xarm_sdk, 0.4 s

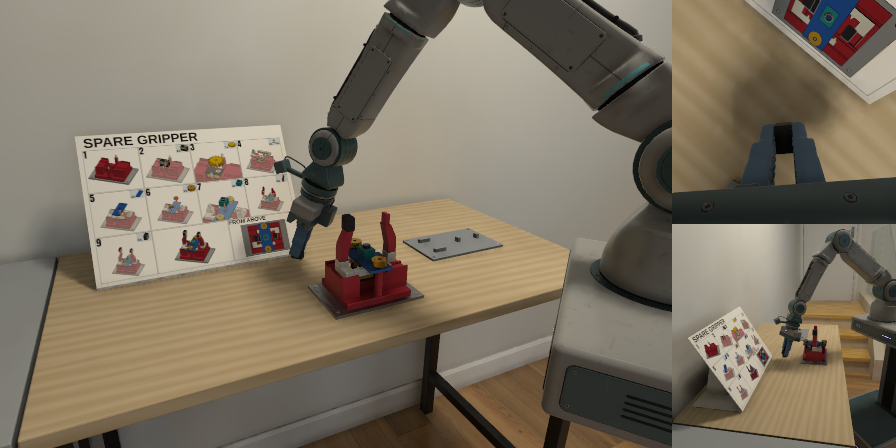R 650 -31 52, 33 5 -94, 16 -99 0, 13. Base. Camera 172 670 415, 46 -82 -34, -87 -49 1
arm.set_servo_cartesian([650.4, -31.4, 51.6, 180.0, -19.6, 9.2])
arm.set_gripper_position(102)
base.move(0.0, 0.0, 0.0)

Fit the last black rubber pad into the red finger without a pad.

arm.set_servo_cartesian([596.9, -37.1, 137.1, 182.1, -19.9, -11.0])
arm.set_gripper_position(4)
